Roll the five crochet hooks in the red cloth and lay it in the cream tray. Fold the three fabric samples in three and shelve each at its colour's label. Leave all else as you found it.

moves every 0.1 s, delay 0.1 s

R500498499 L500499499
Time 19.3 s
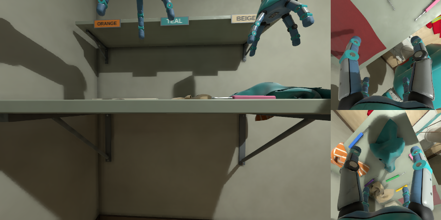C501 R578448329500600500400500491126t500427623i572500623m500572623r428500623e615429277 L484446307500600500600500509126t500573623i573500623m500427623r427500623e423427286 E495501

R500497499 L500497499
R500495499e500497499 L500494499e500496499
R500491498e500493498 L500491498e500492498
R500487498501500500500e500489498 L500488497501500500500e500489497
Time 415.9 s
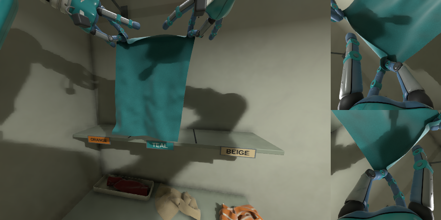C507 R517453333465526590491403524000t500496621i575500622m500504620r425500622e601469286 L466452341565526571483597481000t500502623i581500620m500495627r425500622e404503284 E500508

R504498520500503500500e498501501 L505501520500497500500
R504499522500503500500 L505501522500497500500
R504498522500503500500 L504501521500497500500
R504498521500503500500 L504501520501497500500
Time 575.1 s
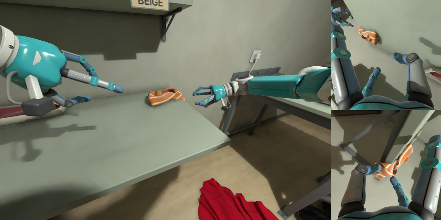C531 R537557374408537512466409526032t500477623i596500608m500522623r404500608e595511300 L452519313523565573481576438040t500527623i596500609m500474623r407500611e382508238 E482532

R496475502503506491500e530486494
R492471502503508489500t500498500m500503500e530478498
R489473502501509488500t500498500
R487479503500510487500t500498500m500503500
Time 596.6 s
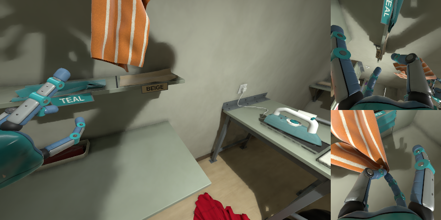C531 R478449326430556545453417530000t500493621i576500622m500504619r424500622e577453316 L449527293506507600414451509036t500524623i596500609m500475623r406500611e418545176 E482532

R496497498500501500500 L503497500505490514500m500501499
R496498498 L503497500505490514500m500501500
R495498497500501500500 L503496500505489514500
R494498496500501500500 L503496500505489514500r497500497
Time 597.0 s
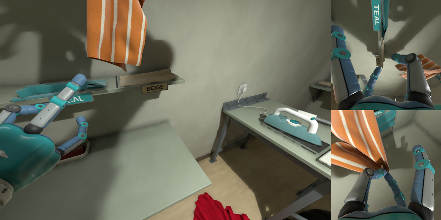C531 R476449325431556546453417530000t500493621i576500622m500504619r424500622e575452316 L450526293490500599426433492035t500524623i596500609m500476623r406500611e434547174 E482532

R494497496500501500500 L503495500505490514500r497500498
R494498496500501500500 L502495501505490514500r498500498e537494498
R493498495500502500500 L503495501505490514500r497500497e525496502
R493498495 L504495501506490514500r499500499e506501508
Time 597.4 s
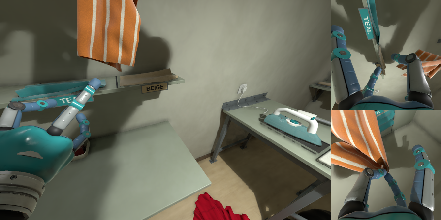C531 R473449324432556547454417531000t500493621i576500622m500504619r424500622e572451316 L451525294476489596444420477035t500524623i596500609m500476623r405500610e452545172 E482532

R492498495500501500500 L504494502506490514500m500501500r499500499
R490498495500502500500 L504494502506490514500t500497499i499500501m500506498r501500501
R490498495500502500500 L504493502506490514500t500499501i501500500m500501500r499500500
R490498495500502500500 L504493502507490514500m500499500
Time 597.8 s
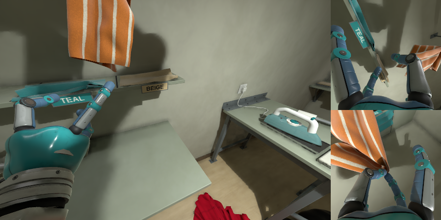C531 R470449322433556549454417532000t500493621i576500622m500504619r424500622e568449316 L452523294465475590466413463033t500524623i596500609m500477623r404500609e451546177 E482532

R490497494500502500500 L505493503507490514500t500501501
R489498494500502500500 L505493503506490514500
R489499494500502500500 L505492504506490513500
R489498494 L506492504507490513500t500499500
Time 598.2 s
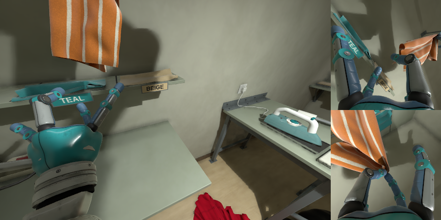C531 R465449320435556551455417534000t500493621i576500622m500504619r424500622e562448316 L454520296459458581492413451033t500524623i595500609m500477623r404500609e448547185 E482532

R489497493500502500500 L506492504507490514500
R489498493500503500500 L506492504507490514500
R488498493 L507492504507490513500m500501500
R487498493501502501500 L507491505507490512500
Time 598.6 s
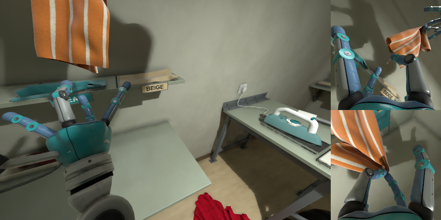C531 R460448317436556553456417536000t500493621i576500622m500504619r424500622e556446314 L456517297458442570517420443033t500523623i595500610m500477623r405500609e448547195 E482532

R488498493500502501500 L507491505507491512500
R490498494500502500500 L505493504506493510500e492498523
R493498496 L503495503505494507500e491498519
Le495499511
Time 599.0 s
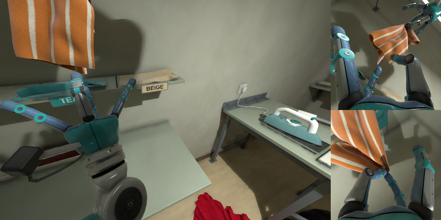C531 R455448315437556555458417537000t500493621i576500622m500504619r424500622e550444313 L459514299461428558538430439032t500523623i595500610m500477623r405500609e446547204 E482532

R500498498
R501498498 L501498499500500501500
hold
hold
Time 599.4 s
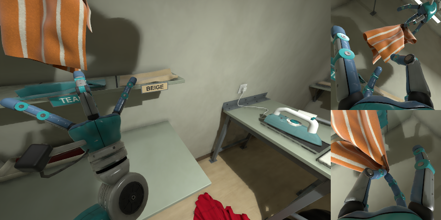C531 R454448314438556555458417537000t500493621i576500622m500504619r424500622e549444313 L460513300462425555542433439032t500523623i595500610m500477623r405500609e445546207 E482532

hold
hold
L500499499
hold
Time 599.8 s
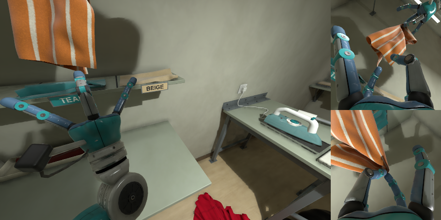C531 R454448314438556555458417537000t500493621i576500622m500504619r424500622e549444313 L460513300462425555543433439032t500523623i595500610m500477623r405500609e445546207 E482532

hold
hold
hold
hold
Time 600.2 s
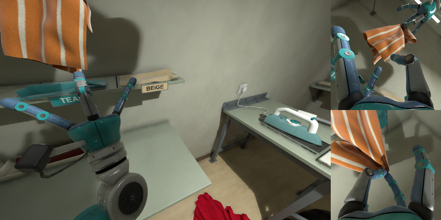C531 R454448314438556555458417537000t500493621i576500622m500504619r424500622e549444313 L460513300462425555543433439032t500523623i595500610m500477623r405500609e445546207 E482532

hold
hold
hold
hold
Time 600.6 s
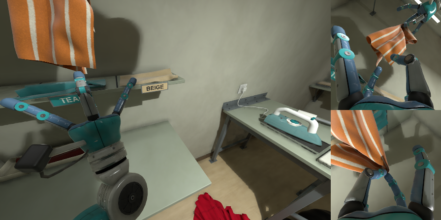C531 R454448314438556555458417537000t500493621i576500622m500504619r424500622e549444313 L460513300462425555543433439032t500523623i595500610m500477623r405500609e445546207 E482532

hold
hold
hold
hold
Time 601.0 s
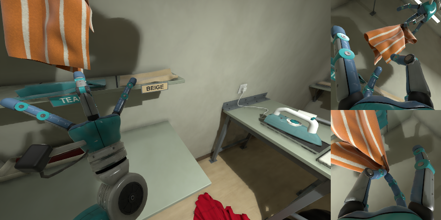C531 R454448314438556555458417537000t500493621i576500622m500504619r424500622e549444313 L460513300462425555543433439032t500523623i595500610m500477623r405500609e445546207 E482532

hold
hold
hold
hold
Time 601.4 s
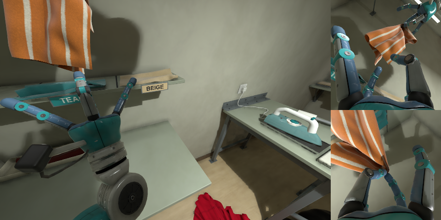C531 R454448314438556555458417537000t500493621i576500622m500504619r424500622e549444313 L460513300462425555542433439032t500523623i595500610m500477623r405500609e445546207 E482532

hold
hold
hold
hold
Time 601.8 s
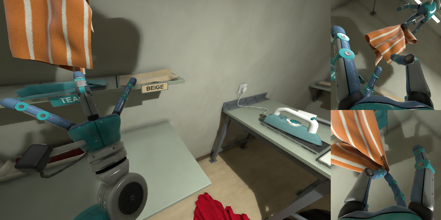C531 R454448314438556555458417537000t500493621i576500622m500504619r424500622e549444313 L460513300462425555542433439032t500523623i595500610m500477623r405500609e445546207 E482532

hold
hold
L499497501
L497494504
L495492506
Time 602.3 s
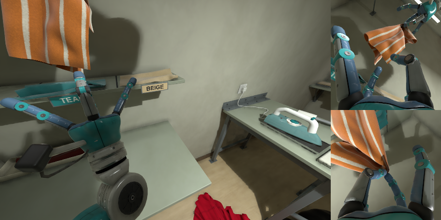C531 R454448314438556555458417537000t500493621i576500622m500504619r424500622e549444313 L459513300462425555543433439032t500523623i595500610m500477623r405500609e445546207 E482532

L494490507
L493488507
L494487506
L495487505
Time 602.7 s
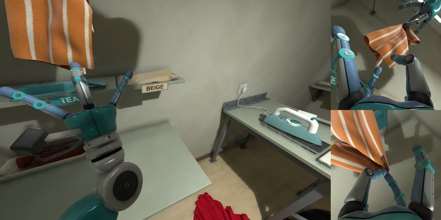C531 R454448314438556555458417537000t500493621i576500622m500504619r424500622e549444313 L457510303462425555542433439032t500523623i595500610m500477623r405500609e444546210 E482532

L495486505
L496487504
L498491502
L500494500
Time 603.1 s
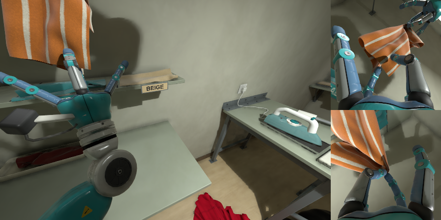C531 R454448314438556555458417537000t500493621i576500622m500504619r424500622e549444313 L455505306462425555543433439032t500523623i595500610m500477623r405500609e443546211 E482532

hold
L500498499
hold
hold
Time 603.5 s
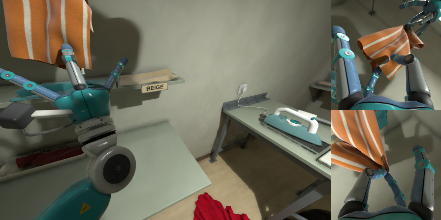C531 R454448314438556555458417537000t500493621i576500622m500504619r424500622e549444313 L454504306462425555542433439032t500523623i595500610m500477623r405500609e443545212 E482532

hold
hold
L503497500t500498499i501500499m500502499r499500499
L506496502t500492497i499500500m500510496r501500500
L506497502t500495500i501500499m500504500r499500499
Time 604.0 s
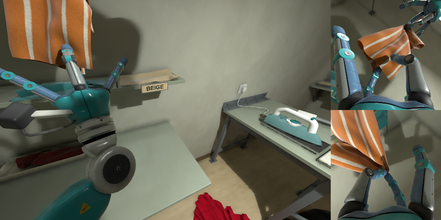C531 R454448314438556555458417537000t500493621i576500622m500504619r424500622e549444313 L455504306462425555543433439031t500522623i595500610m500478623r405500609e443545212 E482532

L504498501
Lt500498501m500500502
L501497499t500496498m500505498
Lt500487493i499500500m500519490r501500500
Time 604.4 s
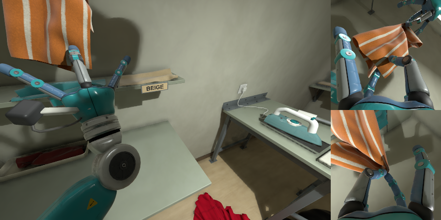C531 R454448314438556555458417537000t500493621i576500622m500504619r424500622e549444313 L456503307462425555543433439022t500517623i594500611m500482623r406500611e444545213 E482532

Lt500496501i502500498m500504501r498500498
Lt500500503
Lt500503504m500495505
Lt500496498m500506497r497500497
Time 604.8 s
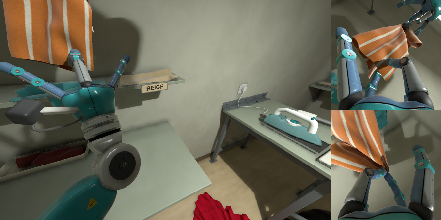C531 R454448314438556555458417537000t500493621i576500622m500504619r424500622e549444313 L457503307462425555543433439007t500511622i592500612m500490621r407500612e444545213 E482532

Lt500483490i501500499m500523485r500500499
Lt500497499i503500497m500504499r497500498
Lt500491495i501500499m500512493r499500499
Lt500482487i499500501m500524481r501500500
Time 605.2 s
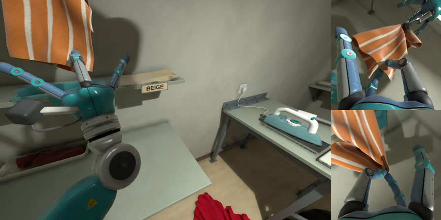C531 R454448314438556555458417537000t500493621i576500622m500504619r424500622e549444313 L456503307462425555542433439000t500507621i592500612m500495619r408500612e444545213 E482532

Lt500476481i497500503m500530472r503500503
Li495500503r504500503
Li495500503r503500502
Li495500503r503500502
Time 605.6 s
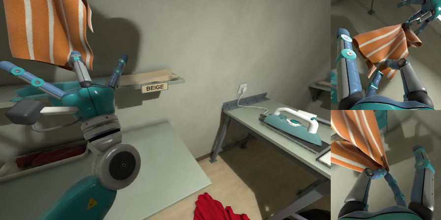C531 R454448314438556555458417537000t500493621i576500622m500504619r424500622e549444313 L456503307462425555542433439000t500505620i589500614m500497619r411500615e444545213 E482532

Li494500504r504500503
Li494500503r504500503
Li494500503
Li495500503r501500500
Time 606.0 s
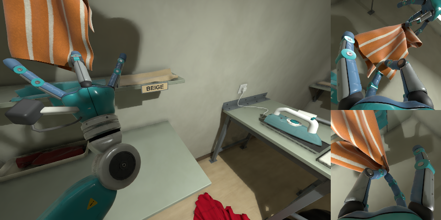C531 R454448314438556555458417537000t500493621i576500622m500504619r424500622e549444313 L456503307462425555542433439000t500505620i583500618m500496619r415500617e444545213 E482532

Li495500503
hold
Li498500501
hold
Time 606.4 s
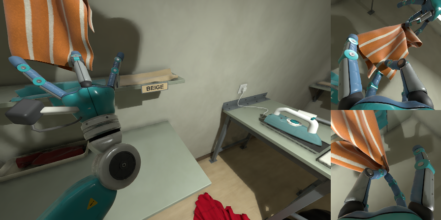C531 R454448314438556555458417537000t500493621i576500622m500504619r424500622e549444313 L456503307462425555542433439000t500505620i577500622m500496619r419500620e444545213 E482532

hold
hold
Li499500500
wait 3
L501498499e497500501
Le491499505
L500498499e486499507
R503498502 L498497500499502498500e486499505
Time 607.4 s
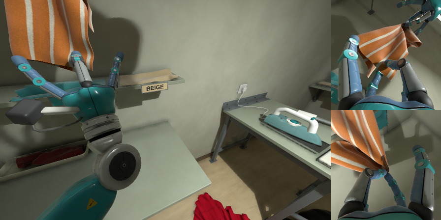C531 R454448314438556555458417537000t500493621i576500622m500504619r424500622e549444313 L457503307462425555542433439000t500505620i575500622m500496619r420500621e442545214 E482532

R507498505 L496496501497504496500e489500501
R512499508 L495493503496507495500
R515500511 L493491504495510493500
R516500512500499500500 L491491504495512492500
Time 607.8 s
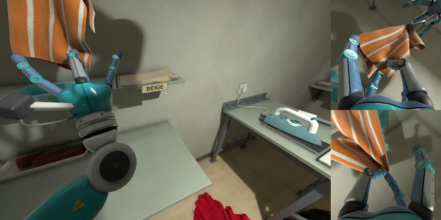C531 R457449317438556555458417537000t500493621i576500622m500504619r424500622e552445314 L455502308462429560535429439000t500505620i575500622m500497619r420500621e437545214 E482532

R516500512e521504504 L491491504495512492500
R515501512500499500500e520503503 L492490504495512491500
R516501512 L492489504495512491500
R517501512500499500500 L491488503494511491500
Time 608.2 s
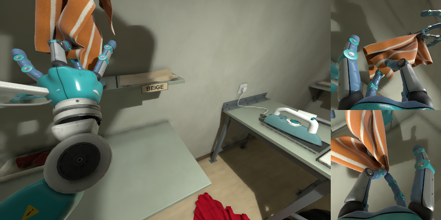C531 R463450322437556554457417536000t500493621i576500622m500504619r424500622e560447315 L451499310465439571515421440000t500505620i575500622m500497619r420500621e435546211 E482532

R517502512500499500500 L491487503494511491500
R516503511500499500500 L492486502494511491500
R515502510500498500500 L493485502493510491500
R514503509 L492485502494509490500
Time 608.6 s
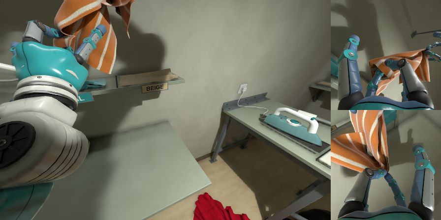C531 R470451328436556553457417535000t500493621i576500622m500504619r424500622e569450316 L448494312471451582494416447000t500505620i575500622m500497619r420500621e436547207 E482532

R512503508501499501500 L492485502495509489500
R511502507501499501500 L492486501495509488500
R510502506 L493487501495509488500
R509502505500499500500 L494488502495508488500
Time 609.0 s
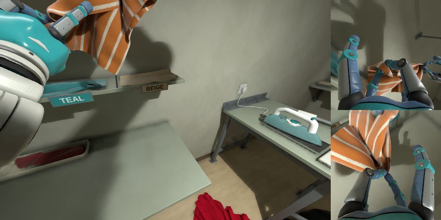C531 R476453332435555552457416534000t500493621i576500622m500504619r424500622e575453316 L444489314475462589473414456000t500505620i575500622m500497619r420500621e440547207 E482532

R508502504501498500500 L494488502496508487500
R508502505 L495487502496507487500
R508502505500499501500 L496487501495507487500
R508503504500499501500 L496486500495507486500
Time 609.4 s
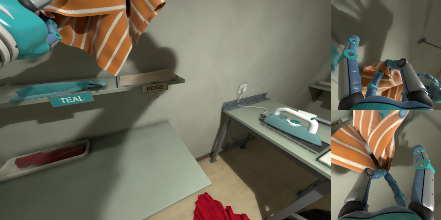C531 R479455334434554551456416532000t500493621i576500622m500504619r424500622e580456316 L442484315480472594453419466000t500505620i575500622m500497619r420500621e433545213 E482532

R507503503501499501500 L496485500495506486500
R506503503501499501500 L497484500495505487500
R506503504500499501500 L498484500494504487500
R506503503500498500500 L499483500493504486500
